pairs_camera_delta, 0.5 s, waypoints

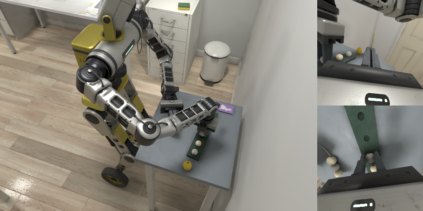R 210 130 1163, 2 61 79, 89 35 -29, 26. L 71 73 1117, 8 70 -71, -100 3 -8, 3. Base. Camera 1021, 0 -64 -77

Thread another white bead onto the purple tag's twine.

R: position x=-38 y=-50 z=-60 rotation rx=+25.9 ry=+15.9 rz=-8.6 grip=-26 | L: position x=+0 y=+0 z=+0 rotation rx=+0.0 ry=+0.0 rz=-0.1 grip=-3 | base forward=+0 left=+0 turn_left=+0.0
